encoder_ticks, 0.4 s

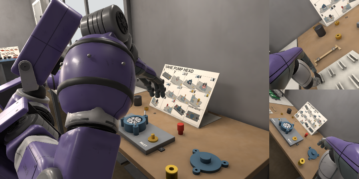R joints 150 86 -61 122 -66 101 -158, 331 -300 323, 0 -1 -100, 91 42 -1, 96, tips 16 -32 111, 21 125 112, 4 125 113, -13 126 109. L joints 140 97 -110 98 83 -51 8, 466 522 51, 0 0 -100, -100 -9 0, 7, tips 15 -30 124, 16 -60 125, 6 -44 74, -10 -40 66. Torso joints 356. Base. Camera 104 -717 517, 44 85 -30, 87 -48 -7
3755,3023,1359,3441,1299,3196,245,96,16,-32,111,21,125,112,4,125,113,-13,126,109,3637,3151,793,3161,2989,1467,2140,7,15,-30,124,16,-60,125,6,-44,74,-10,-40,66,356,0,0,2048

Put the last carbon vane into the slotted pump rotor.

3755,3023,1358,3441,1299,3196,245,96,15,-32,111,21,125,111,4,126,113,-13,126,109,3656,3147,853,3163,3001,1389,2138,0,16,-44,121,18,-47,121,7,-44,69,-10,-40,60,356,0,0,2048
